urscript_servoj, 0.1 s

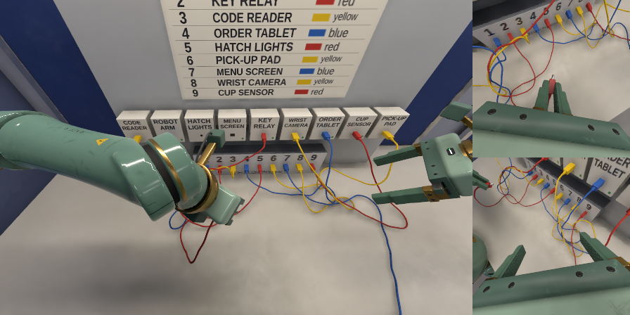R joints -43 79 63 130 131 -78 -5, 392 -323 211, 35 54 -77, 83 -55 0, 108. L joints 102 25 -88 137 95 -98 103, 376 4 176, 38 -32 -87, -64 -76 0, 11. Torso joints 283. Base. Head -3 44. Camera 171 -4 501, 72 -4 -70, -5 -100 0
servoj([-0.7467, 1.3768, 1.1044, 2.2670, 2.2946, -1.3671, -0.0943]) # right
rq_move(5) # right
servoj([1.7735, 0.4441, -1.5372, 2.3873, 1.6515, -1.7029, 1.7981]) # left
rq_move(229) # left
set_torso([0.283])
set_base([0.000, 0.000, 0.0000])
set_head([-0.0531, 0.7694])

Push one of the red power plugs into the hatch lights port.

servoj([-0.7464, 1.3767, 1.1053, 2.2677, 2.2950, -1.3680, -0.0928]) # right
servoj([1.8430, 0.4722, -1.5540, 2.3767, 1.7056, -1.7394, 1.9339]) # left
rq_move(255) # left
